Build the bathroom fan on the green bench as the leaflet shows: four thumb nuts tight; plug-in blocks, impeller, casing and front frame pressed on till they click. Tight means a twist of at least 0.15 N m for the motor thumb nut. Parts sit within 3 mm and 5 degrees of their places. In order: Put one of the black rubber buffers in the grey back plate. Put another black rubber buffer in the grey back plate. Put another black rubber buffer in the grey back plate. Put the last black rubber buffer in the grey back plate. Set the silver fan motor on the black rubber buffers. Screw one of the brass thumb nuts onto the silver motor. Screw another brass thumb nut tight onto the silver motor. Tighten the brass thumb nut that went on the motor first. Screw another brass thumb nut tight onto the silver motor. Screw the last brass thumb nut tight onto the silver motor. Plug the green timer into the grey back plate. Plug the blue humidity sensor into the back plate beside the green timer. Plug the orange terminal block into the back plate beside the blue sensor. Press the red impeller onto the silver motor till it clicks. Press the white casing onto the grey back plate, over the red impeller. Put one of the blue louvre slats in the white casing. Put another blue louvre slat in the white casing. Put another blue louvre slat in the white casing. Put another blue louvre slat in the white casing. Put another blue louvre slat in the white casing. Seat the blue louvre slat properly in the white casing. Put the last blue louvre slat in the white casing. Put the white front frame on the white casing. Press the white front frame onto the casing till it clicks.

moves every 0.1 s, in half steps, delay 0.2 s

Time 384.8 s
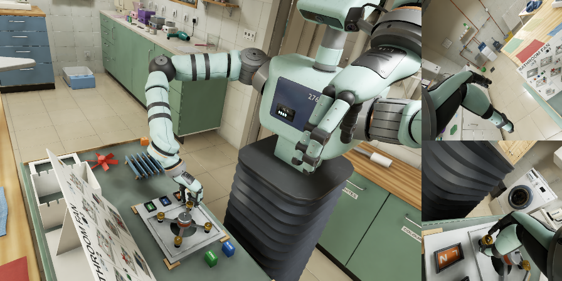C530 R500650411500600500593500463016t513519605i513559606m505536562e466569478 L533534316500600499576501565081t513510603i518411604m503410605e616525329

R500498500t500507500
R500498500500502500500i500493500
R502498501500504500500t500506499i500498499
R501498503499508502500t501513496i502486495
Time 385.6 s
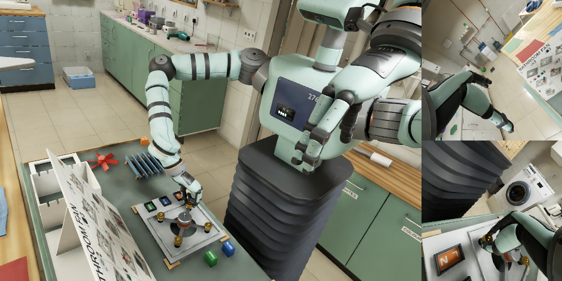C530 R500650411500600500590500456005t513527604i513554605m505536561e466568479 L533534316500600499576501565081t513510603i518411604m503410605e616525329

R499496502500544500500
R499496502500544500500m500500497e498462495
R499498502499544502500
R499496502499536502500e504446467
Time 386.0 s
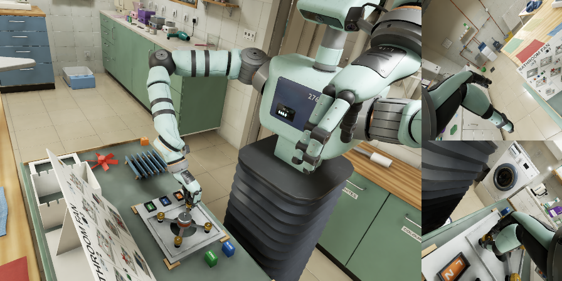C530 R500650411500600500572500431005t513528604i513553605m505536558e465564481 L533534316500600499576501565081t513510603i518411604m503410605e616525329

R499496502500520500500m500500498
hold
hold
Rt508539476m500501498
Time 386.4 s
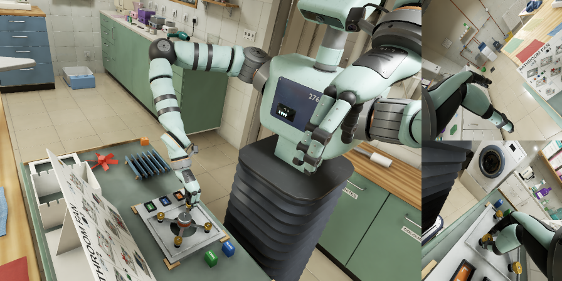C530 R500650411500600500556500417005t511528604i513553605m505537555e465555476 L533534316500600499576501565081t513510603i518411604m503410605e616525329

R497498501500510500500e499506506
R499498502500522500500e495528531
R499498502499530502500
R496496500499536502500
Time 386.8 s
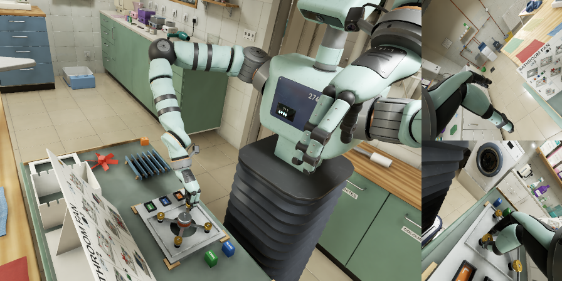C530 R500650411501600501552500415005t511528604i513553605m505537553e465555476 L533533316500600499576501565081t513510603i518411604m503410605e616525329

R494496499499540502500
R494498499499542502500
R494498499499536502500t512538476
R493496501499520502500
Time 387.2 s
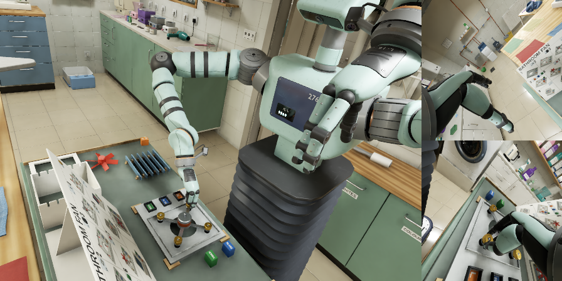C530 R500650411500600501527501404005t508528604i514553605m505537553e465568489 L533534316500600499576501565081t513510603i518411604m503410605e616525329

R493496501499508502500
hold
hold
R493496501499506502500t513539475
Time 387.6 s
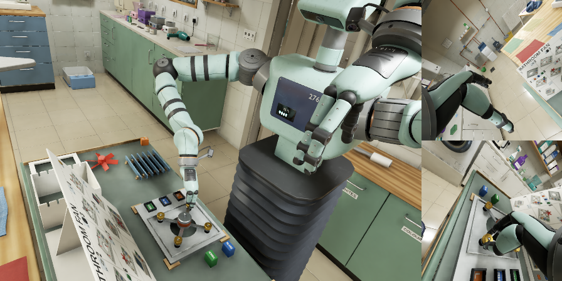C530 R500650411501600500515500401005t509528604i514553605m505537553e466574493 L533534316500600499576501565081t513510603i518411604m503410605e616525329

R493496501499520502500
R493496501499534502500
R493498501501540503500
R493498501501542503500
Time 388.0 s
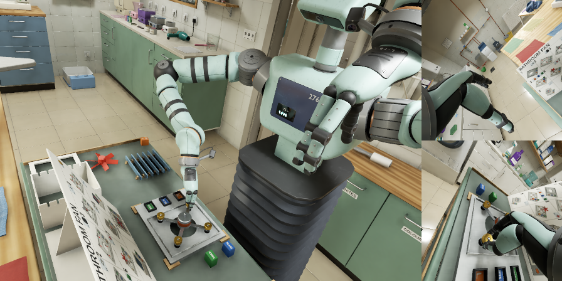C530 R500650411501600500508500400005t510528604i514553605m505537553e467576494 L533534316500600499576501565081t513510603i518411604m503410605e616525329

R492496503499542502500
R492496503499536502500
R492498503501522503500
Rt515539475
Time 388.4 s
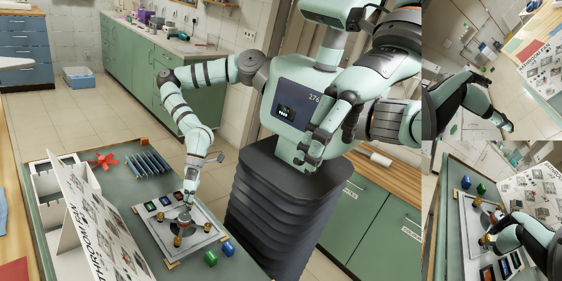C530 R500650410501600500476500403005t509528604i515553605m505537553e469584496 L533534316500600499576501565081t513510603i518411604m503410605e616525329

hold
hold
R492496503500506500500
R492496503500520500500t516540474i508462475
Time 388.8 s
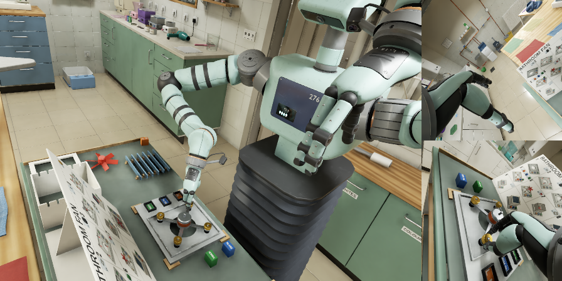C530 R500650410500600500470500405005t508528604i515553605m505537553e470587495 L533534316500600499576501565081t513510603i518411604m503410605e616525329

R491498505501534503500e507520488
R491498505501542503500
R491498505501542503500
R504496500500496500500t506537476i508468477
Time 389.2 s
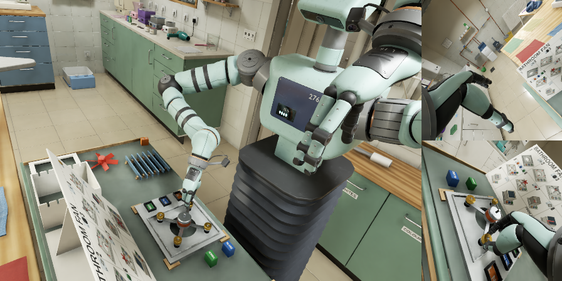C530 R499650411499600500454500411002t511529604i514550604m505537553e471589494 L533534316500600499576501565081t513510603i518411604m503410605e616525329

R511498500t506526482i506474481
Rt507527481i506474481
hold
R514498504501498498500t509520486
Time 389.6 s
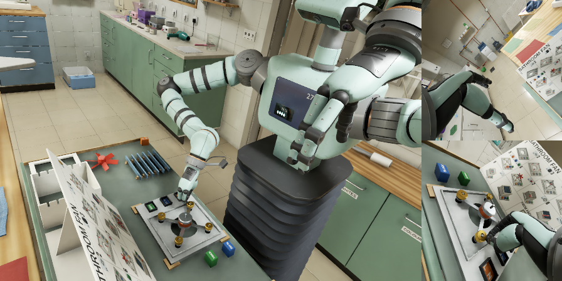C530 R497650411499600500451499413000t509543598i515538601m505537553e471591494 L532534316500600499576501565081t513510603i518411604m503410605e616525329

hold
Ri506476481
R520498504t508517488i505478483
R536498503502498496500t507503498i502491494m500500502
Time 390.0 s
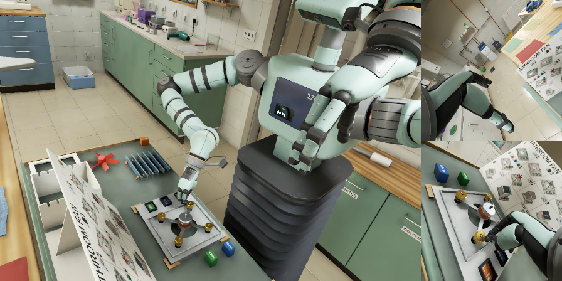C530 R496650411499600499451499413000t508548596i516536600m505538553e471590495 L532534316500600499576501565081t513510603i518411604m503410605e617525329

R545500502t503481506i498512503m500499506
R544502500t504471508i497522504
R538502497502494496500t505473507i498522503
R528506495503488499500i499516501m500500502
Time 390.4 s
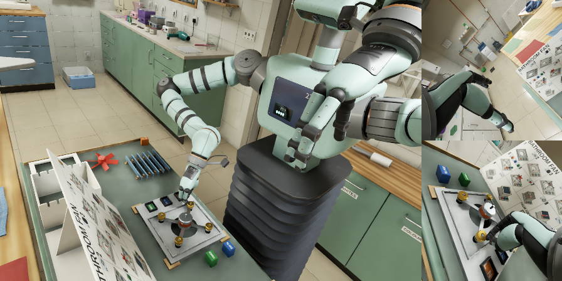C530 R498650412499600499451499413000t507542599i514545603m505537557e472591494 L531534317500600499576500565081t513510603i518411604m503410605e617525329

R511502496503470499500t502493501m500500502
R497500501501438498500i501500500m500500503e476438509
R495500507501414498500i500496500
R495498507501404498500i500495500
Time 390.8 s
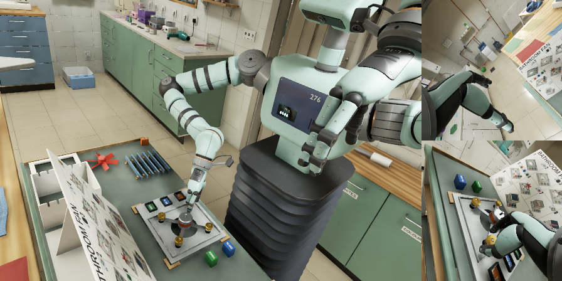C530 R504650410500600501467501406020t513518605i512566605m505537560e472590494 L534534315499600500576501565081t513510603i518411604m503410605e617525329

R498494504499414497500
R500492500498440499500
R503494499498458499500
R504496500501466498500
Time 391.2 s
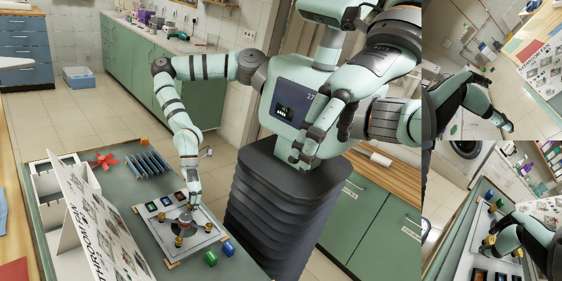C530 R502651411500600500530500405019t513518605i513561605m505537562e466572491 L532534316500600499576501565081t513510603i518411604m503410605e616525329

R504496502501468498500
R497498501500470500500e507432429
R496498500501462503500
R502498501501436503500
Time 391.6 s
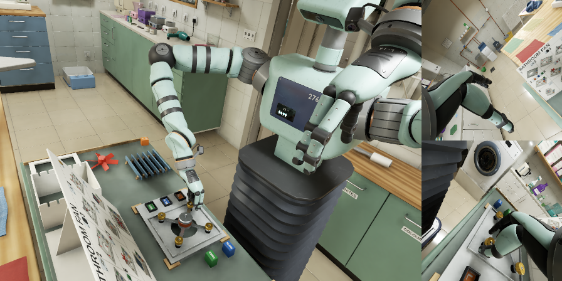C530 R503650411501600500554499416019t513518605i513561605m505537562e465559480 L533534316500600499576501565081t513510603i518411604m503410605e616525329

R507496505499420497500
R502494505498432495500e504550495
R504496502499450497500
R503496499500468500500
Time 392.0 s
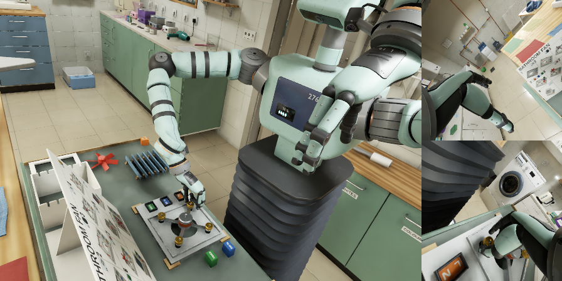C530 R502651411500600500582500443019t513518605i513561605m505537562e465566480 L533534316500600499576501565081t513510603i518411604m503410605e616525329

R503496499500484500500
R501498503502494501500
hold
hold
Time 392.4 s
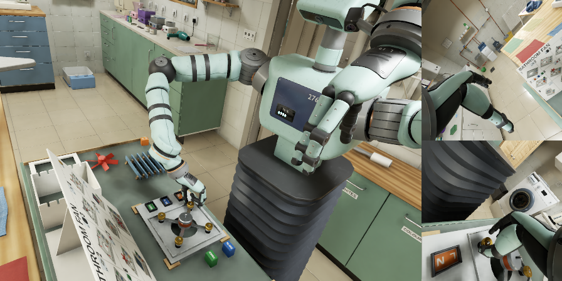C530 R503650411501600500595499468019t513518605i513561605m505537562e466569477 L533534316500600499576501565081t513510603i518411604m503410605e616525329

hold
R496498500
R491498500
R493496501
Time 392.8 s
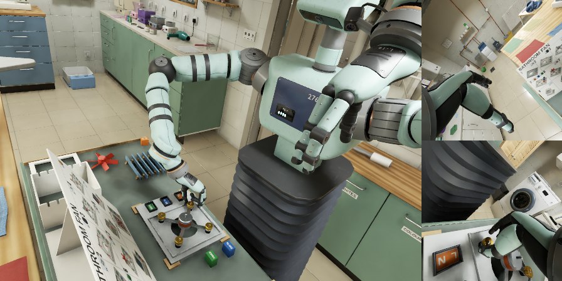C530 R502650411501600501595499468019t513518605i513561605m505537562e466569476 L533534316500600499576501565081t513510603i518411604m503410605e616525329

hold
hold
hold
R501498503497502501500t500505499i500496500
R502498501497506501500
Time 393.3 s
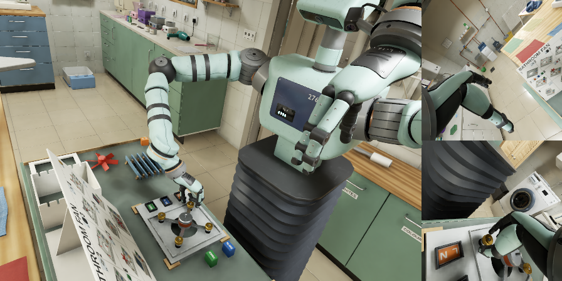C530 R501650411501600501595499468019t513518605i513561605m505537562e466569476 L533534316500600499576501565081t513510603i518411604m503410605e616525329

R502498501499508502500t500505500i500496500
R501498503500508500500i500496500
R501496503500508500500t500503500i500496500
R500496500500512500500t499504500i500496500
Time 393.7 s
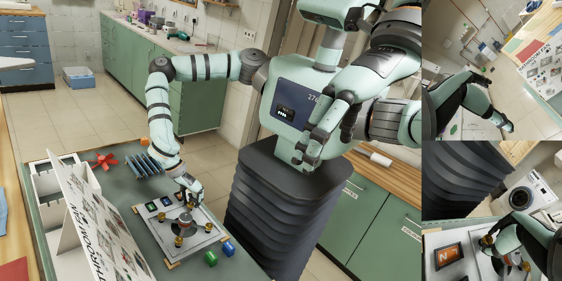C530 R501650411500600500594500465013t513522604i513558605m505537562e466569477 L533534316500600499576501565081t513510603i518411604m503410605e616525329

R500498500500522500500i500501500
R501498503500534500500t499500500i500498500
R499498502500542500500t502516495i503482494m500500499
R501498503500544500500t504530485i506467484m500500497e498472505
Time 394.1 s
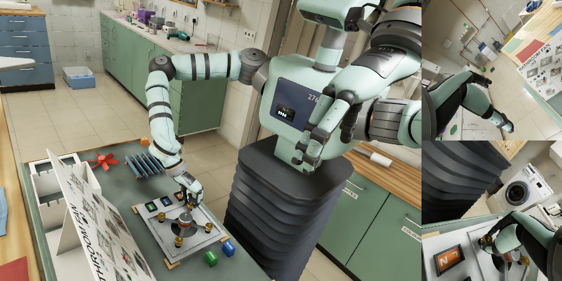C530 R501650410500600500589500455009t513525605i513556606m505537562e466568479 L533534316500600499576501565081t513510603i518411604m503410605e616525329

R501498503499544502500t506539476i508461474
R499498502499544502500t506537477i508462475m500500497e501442472
R499496502500534500500t507537477i508461475m500500497
Rt509537477
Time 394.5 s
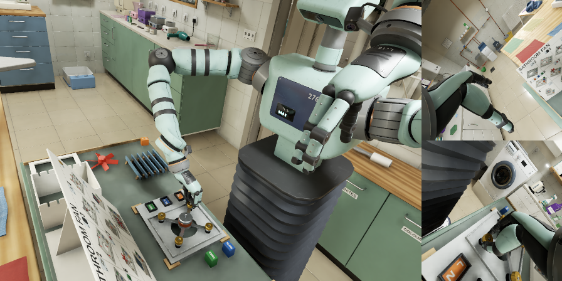C530 R501650411500600500570500428005t511528604i514554605m505537560e465562480 L533534316500600499576501565081t513510603i518411604m503410605e616525329

Rm500500497
hold
hold
R511500496498506499500t512537477m500500498e513462447
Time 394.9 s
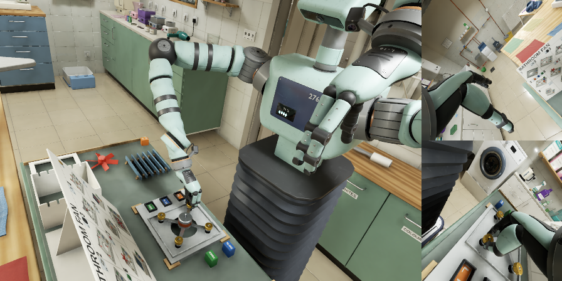C530 R501650411500600500558500419004t508528603i514553605m505537556e466554475 L533534316500600499576501565081t513510603i518411604m503410605e616525329

R507498499500516500500e543410381 Le500502500
R504498500500500500500t513539476i507465477m500501498e499502502
hold
Rt515541476i507468479
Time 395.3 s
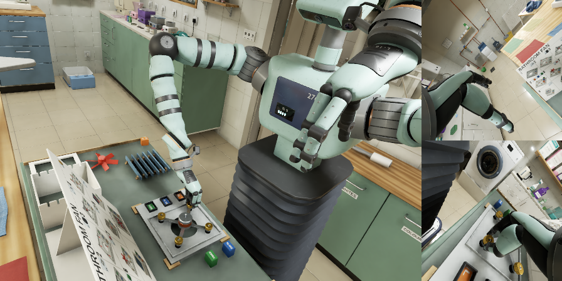C530 R502651411502600499553498416005t507527603i514551605m505537554e469545463 L532533316500600499576501565081t513510603i518411604m503410605e616525329

Rt513541475
hold
Rt514541474
hold
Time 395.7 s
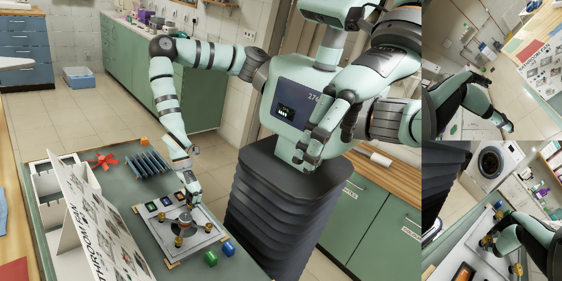C530 R501650410501600499556499417006t508525604i514550604m505538553e467551471 L533533316500600499576501565081t513510603i518411604m503410605e617525329

R513500501501508498500t514541475
R508498501500524500500
R504498502499498502500e490524524
R503498499501484503500t517542474e461566588 L510498498
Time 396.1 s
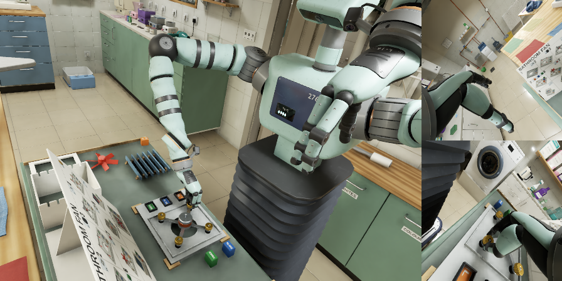C530 R502651410502600499555498416006t507525603i514550604m505538553e469547465 L532534316500600499576501565081t513510603i518411604m503410605e617525329

R500498504t517543475i507470481
hold
Rt515542474i508468479
hold
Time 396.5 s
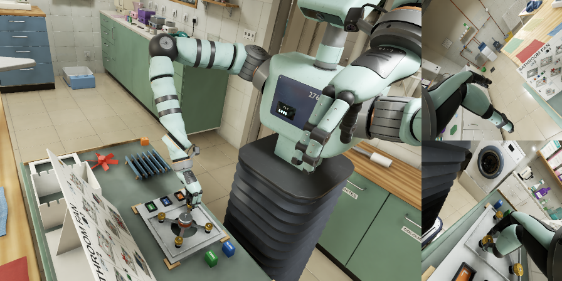C530 R502651410501600500556499417007t509524604i514550604m505538553e467549469 L533534316500600499576501565081t513510603i518411604m503410605e617524329

R511500500
R514500502500510500500e538446409 Le496502500
R505498502500524500500e554432388 Le496504500
R503498499499494502500t511541476i508466477e477538553
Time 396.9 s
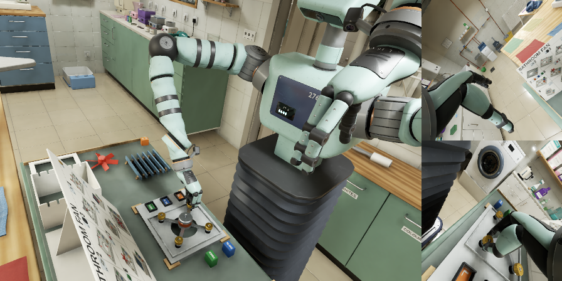C530 R502651410501600500556499417007t509525604i513550604m505538553e468548468 L533534316500600499576501565081t513510603i518411604m503410605e617524329

hold
hold
hold
hold
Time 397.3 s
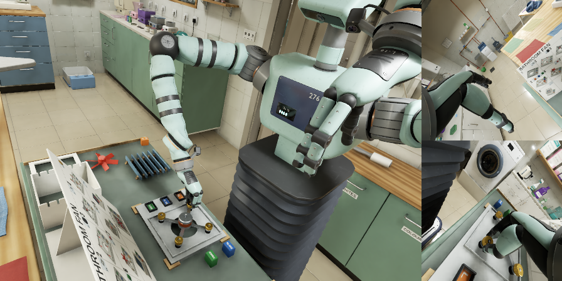C530 R502651410501600500556499417007t507523604i514548604m505538552e468548467 L533534315500600499576501565081t513510603i518411604m503410605e617524329

hold
R498496505502498501500t507528489i504478488 Le493506501
R494496508t501505499i501496499
R495496507t500499500i499500500
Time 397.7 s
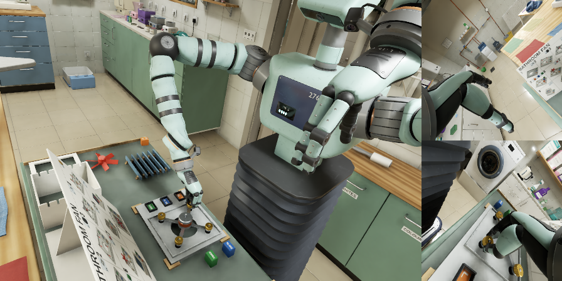C530 R502651410501600499556499417007t507523604i514548604m505538552e468548467 L533534316500600499576501565081t513510603i518411604m503410605e617524329

Rt500497500i500499499
Rt500497500i500499499
Rt499496500i500499499
Rt502493500i500505500m500499503
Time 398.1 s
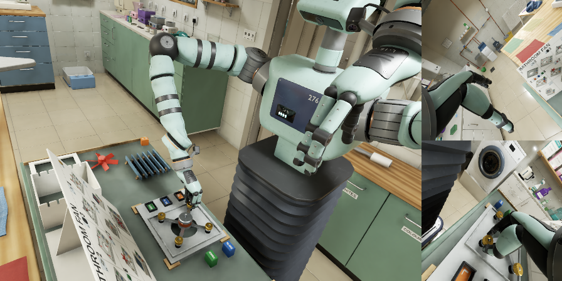C530 R501650410501600500557500418010t507523603i513553605m505538552e467549469 L533534316500600499576501565081t513510603i518411604m503410605e616525329

Rt503494500i499509500m500499506
Rt504497501i499510500m500498506e495512515
Rt504500501i500505501m500500506e492526529
Ri500500501m500500504e489540541
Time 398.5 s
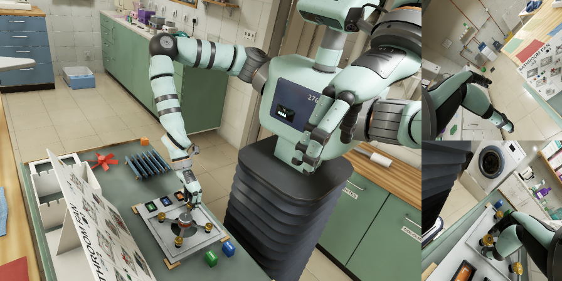C530 R501650411501600500557500418018t508517603i513558605m505537555e467549469 L533534316500600499576501565081t513510603i518411604m503410605e616525329

Ri500498500e488562558
R504496502e492570564
Rm500500501e498572558
Re504576554
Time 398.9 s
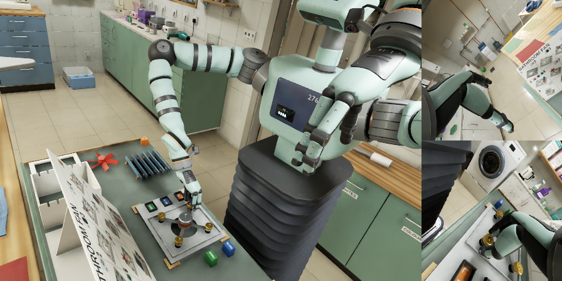C530 R501651411500600500557500418020t512517604i513562606m505536561e465557478 L533534316500600499576501565081t513510603i518411604m503410605e616525329

Re511578551
R501498503e511556535
Re507528514
hold
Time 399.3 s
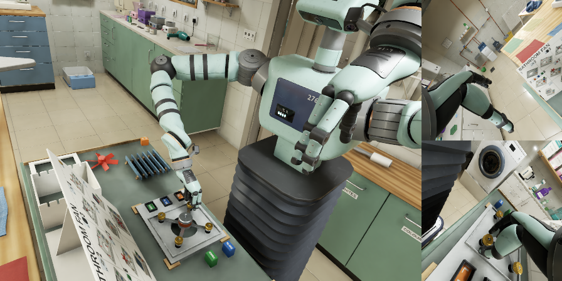C530 R501650411500600501557500418020t512517604i513562605m505536562e466573490 L533534316500600499576501565081t513510603i518411604m503410605e616525329

hold
hold
R500496500500510500500
R500494500500522500500
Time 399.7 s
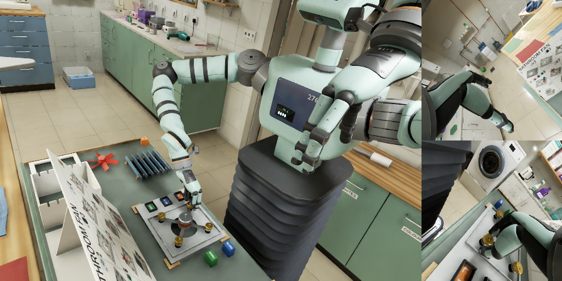C530 R501650411500600500557500417020t512517604i513562605m505536562e467577492 L533534316500600499576501565081t513510603i518411604m503410605e616525329

R501496503500536500500
R503498503500546500500
R504498502500546500500
R502496501499540502500
